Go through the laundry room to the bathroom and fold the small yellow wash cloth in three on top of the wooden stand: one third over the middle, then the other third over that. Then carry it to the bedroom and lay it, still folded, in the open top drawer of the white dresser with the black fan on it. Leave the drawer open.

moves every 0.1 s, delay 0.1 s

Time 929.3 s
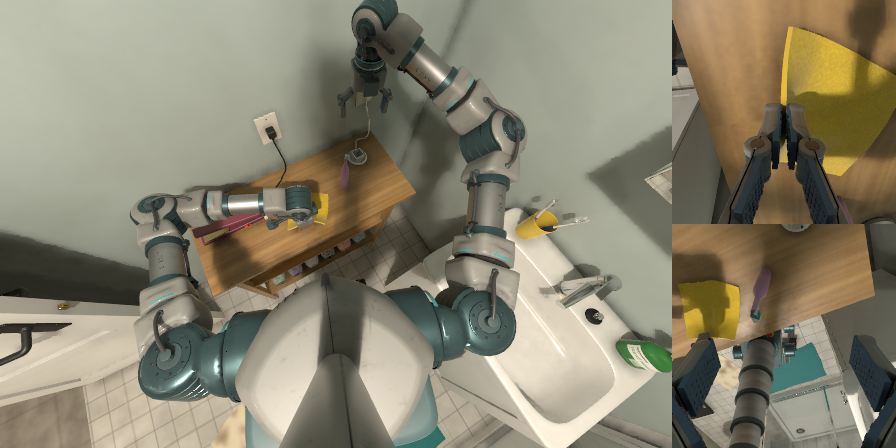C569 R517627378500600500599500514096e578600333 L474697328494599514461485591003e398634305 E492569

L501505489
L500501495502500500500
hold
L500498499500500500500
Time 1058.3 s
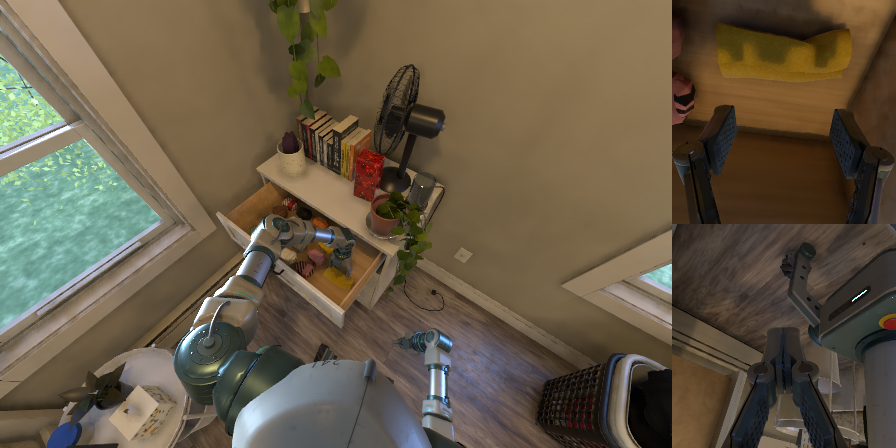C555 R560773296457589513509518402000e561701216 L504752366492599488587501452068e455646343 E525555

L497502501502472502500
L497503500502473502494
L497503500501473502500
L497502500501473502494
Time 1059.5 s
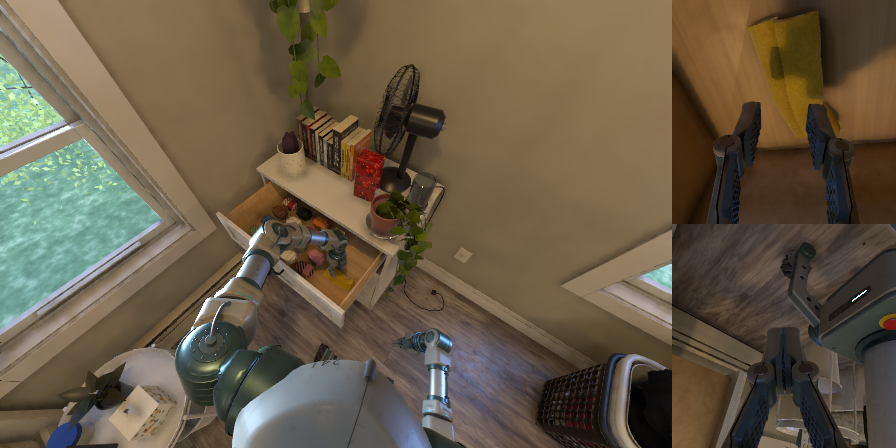C555 R560773296457589513509518402000e561701216 L501760368499599488576509565035e454650341 E525555

L500522499501489501500
L500517499501494500500
L500514499501497500500
L499513499
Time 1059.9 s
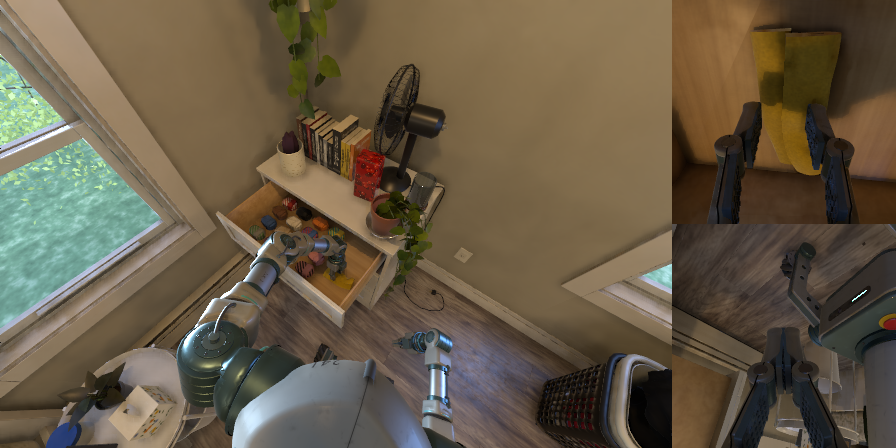C555 R560773296457589513509518402000e561701216 L501770368500599488562509578035e459658336 E525555

L500513499
L500512500
L500507499
L499502498501500500497
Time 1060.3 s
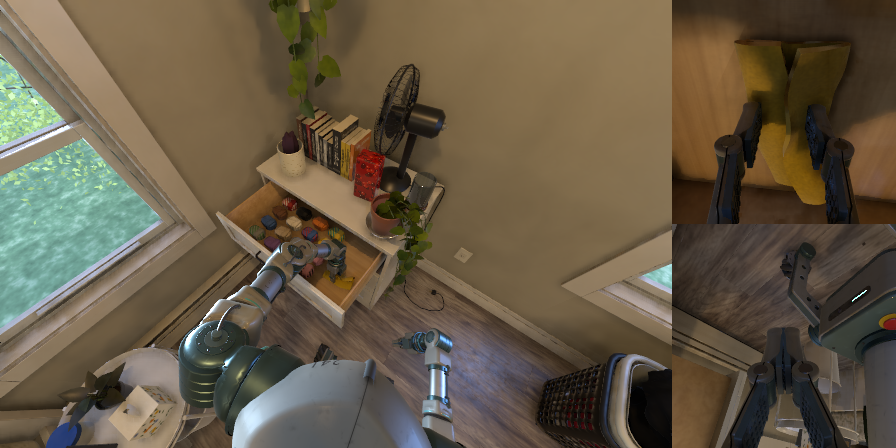C555 R560773296457589513509518402000e561701216 L501776368500599488562509578035e464665331 E525555

L498502497500501500508
hold
hold
hold
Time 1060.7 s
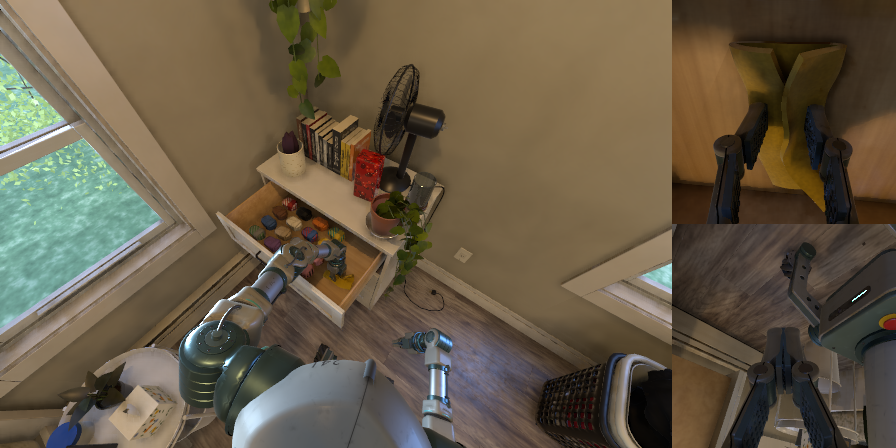C555 R560773296456589513509518402000e561701216 L502776369501599489562508578033e464665331 E525555

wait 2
L499500497499500501490
L500499499499500501490
L501498500500500500490
L501498500500500500490
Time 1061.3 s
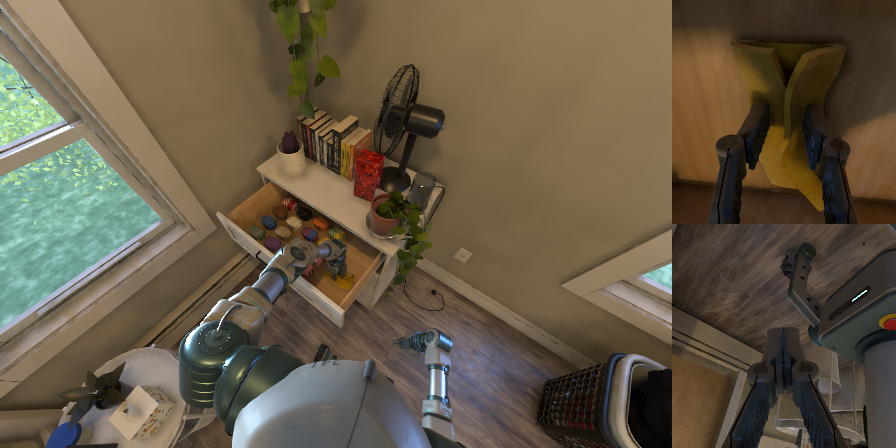C555 R560773296456589513509518402000e561701216 L502776369500599489562508578025e465666331 E525555

L501497501499500500490
L501497501499500501491
L502497502500500500492
L502498501500500500495
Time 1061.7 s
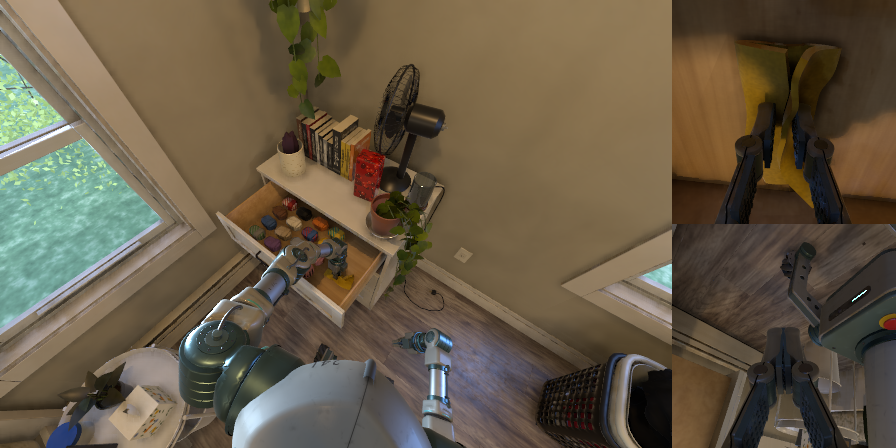C555 R560773296457589513509518402000e561701216 L503775370500599489562509578009e467666330 E525555

hold
L501498498
L500493498
L499487497
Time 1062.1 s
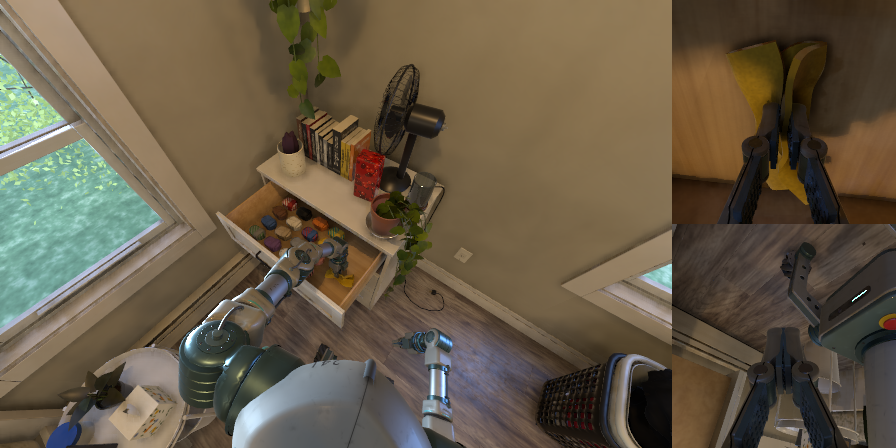C555 R560773296457589513509518402000e561701216 L503775371500599488561509578005e469666329 E525555

L498484496499500501490
L497484496
L498488497
hold
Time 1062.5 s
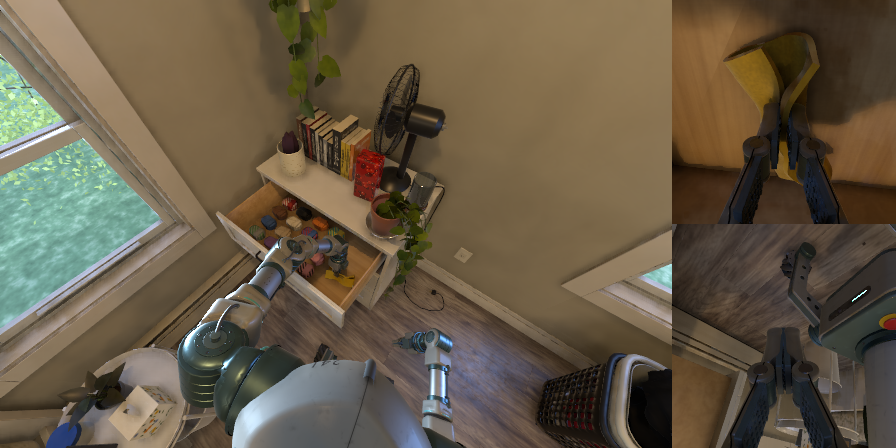C555 R560773296457589513509518402000e561701216 L503770370499599488561510578004e462660334 E525555

hold
hold
hold
hold
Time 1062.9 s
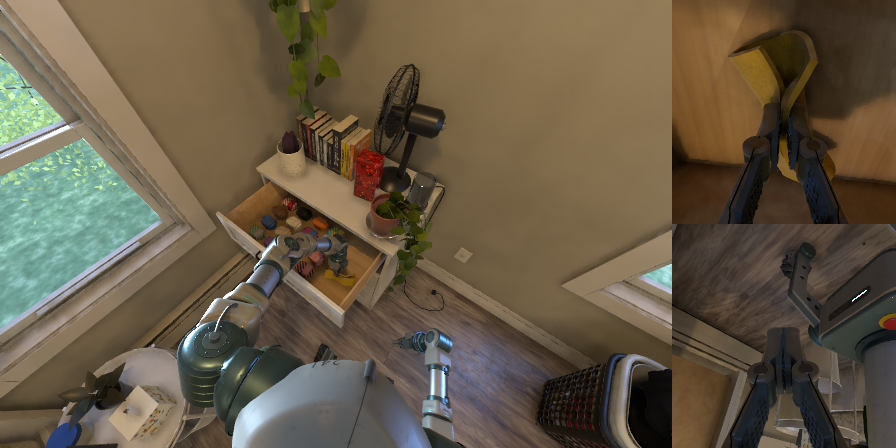C555 R560773296457589513509518402000e561701216 L502769370499599488561510578004e461659335 E525555

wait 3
L500498499
L499501498499501501500
L498505497497501503500
L498509497496500504500
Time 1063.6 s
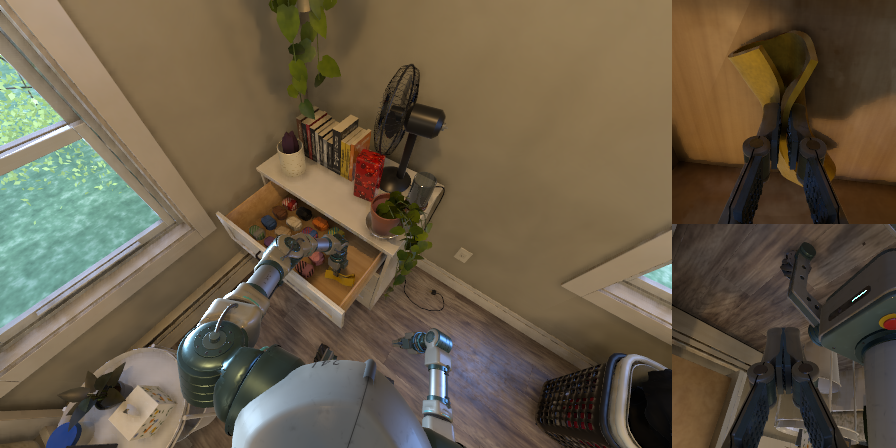C555 R560773296457589513509518402000e561701216 L502769370499599487562511578004e462660335 E525555

L497510497496500504500e544527466
L496506493497500503516e537522469
L496500491498500503500e513507489
L494497491498500503533e494497505
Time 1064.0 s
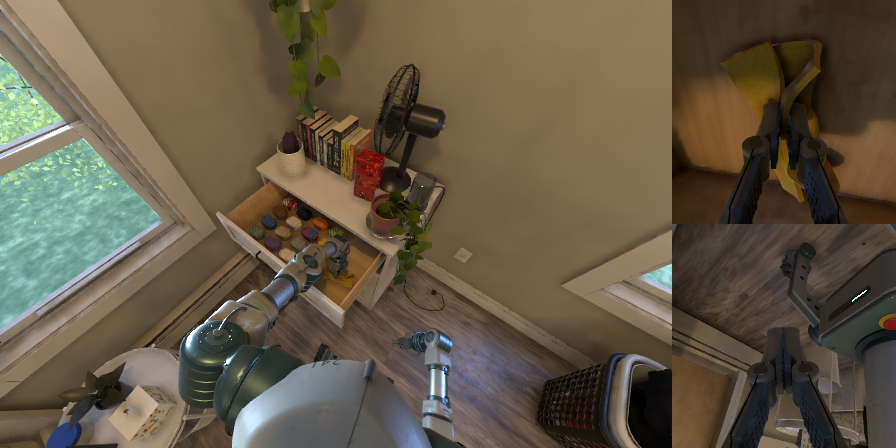C555 R560773296457589513509518402000e561701216 L502774369495598481561518577009e475669324 E525555

L494495494498500502500e490495509
L496495495
hold
hold
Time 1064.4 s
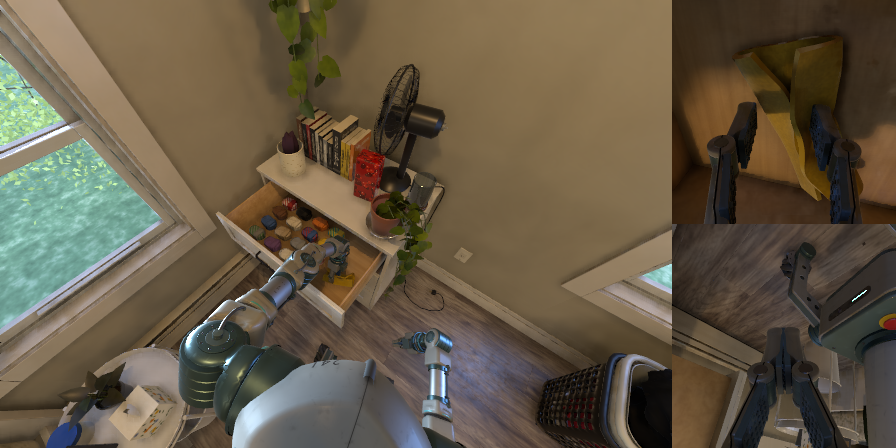C555 R560773296456589513509518402000e561701216 L500773367492597478561522576042e472667327 E525555

hold
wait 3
L500497498
hold
hold
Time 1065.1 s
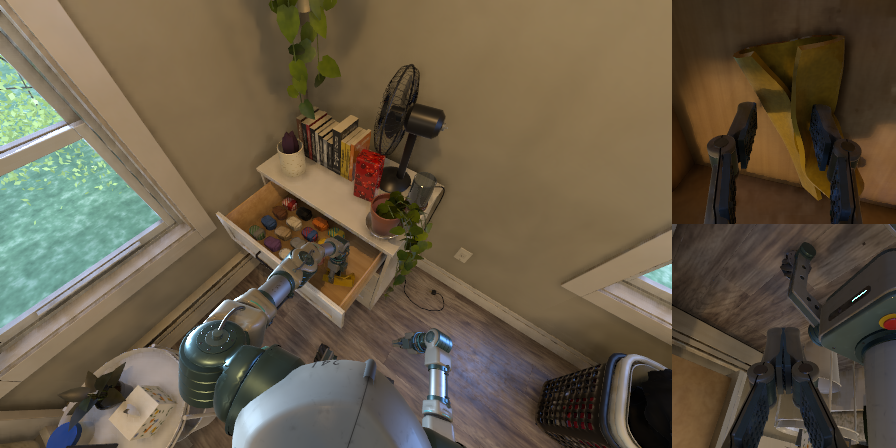C555 R560773296457589513509518402000e561701216 L500773366492597478561522576042e471667328 E525555

L499497498
hold
L499494499501499500504
L500488499502496499500
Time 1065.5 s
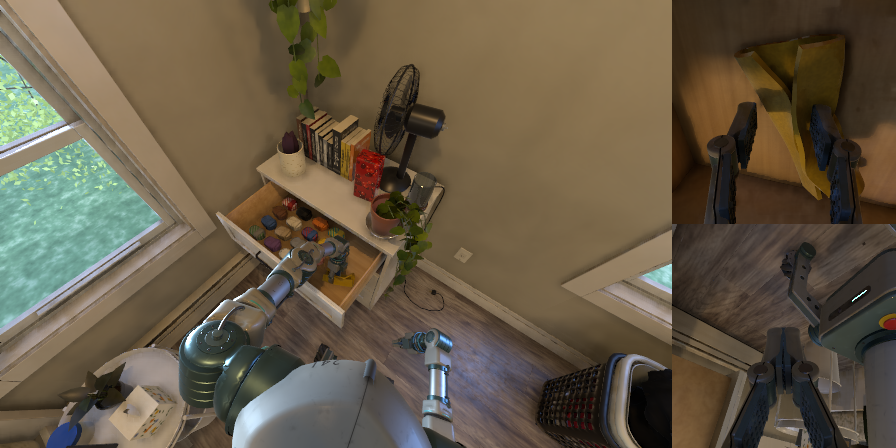C555 R560773296457589513509518402000e561701216 L500773366492597478561522576042e471666328 E525555

L501483499503495497507
L502482498504494497500
L502484497504493496507
L503485497504491494500
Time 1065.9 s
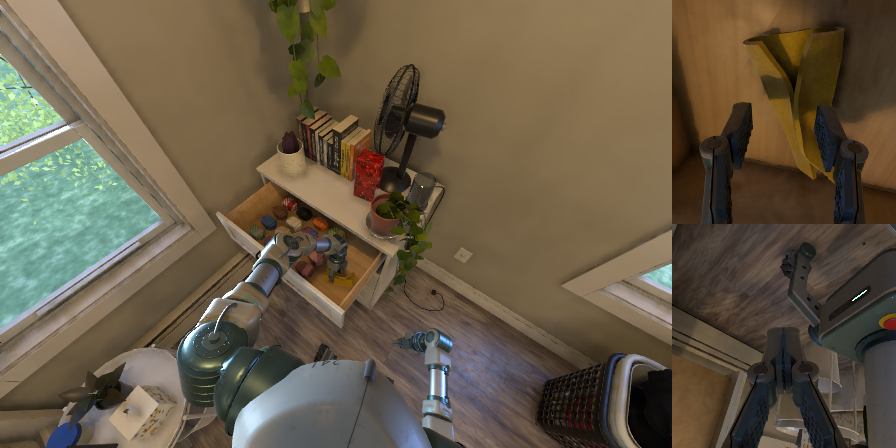C555 R560773296457589513509518402000e561701216 L501767366496598483555516582051e461658336 E525555

L504485496504489493507
L505485496504487492500
L505486496504487492507
L505487496504488492500
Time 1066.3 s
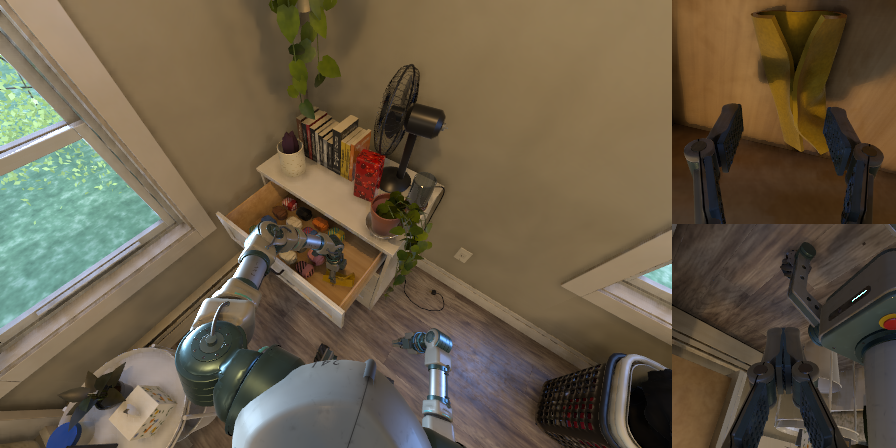C555 R560773296456589513509518402000e561701216 L502761365509599490541506591065e450651341 E525555

L504489496503491494500
L502493497501495497500
L500497499500499499500
hold
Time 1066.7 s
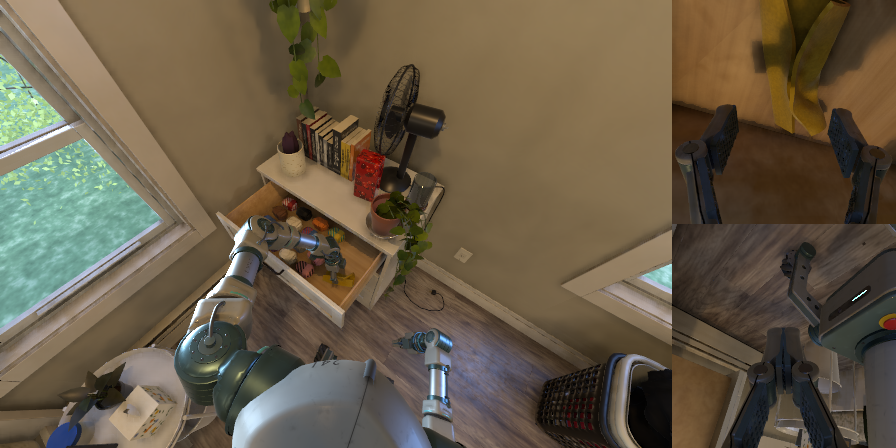C555 R560773296457589513509518402000e561701216 L504758364516599495531500595070e445646342 E525555

L500499499
L501502501499499498478
L502509506498498495500
L501514508498498494470
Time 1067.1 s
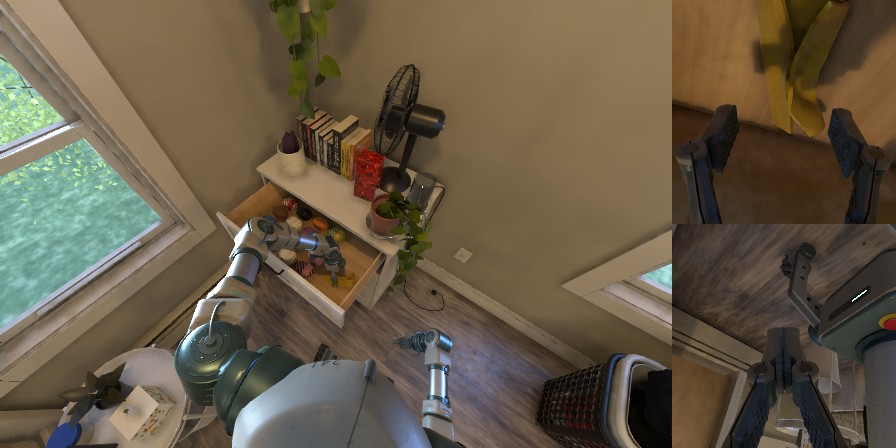C555 R560773296457589513509518402000e561701216 L504760365519598493531501595067e444647342 E525555

L500517507499498495500
L500517504
L500516501
L501511500501500499490
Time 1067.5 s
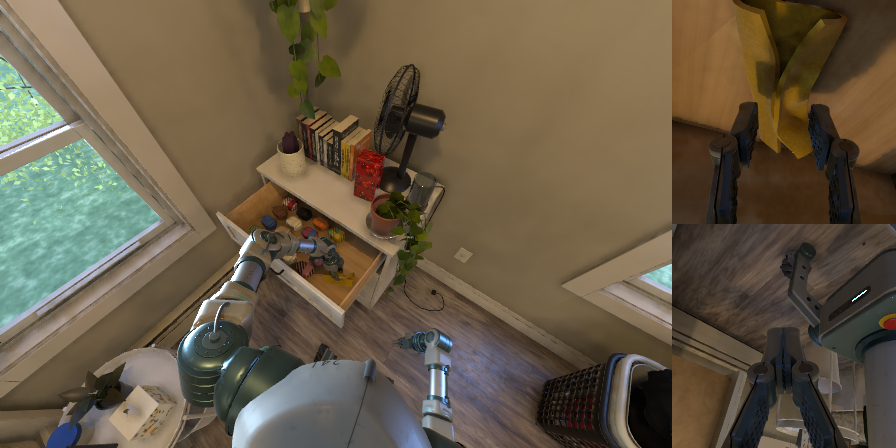C555 R560773296457589513509518402000e561701216 L504767368524597492528501596040e446656338 E525555

L501504502
L502499504501500500488
L502498504
L502499504500500500488
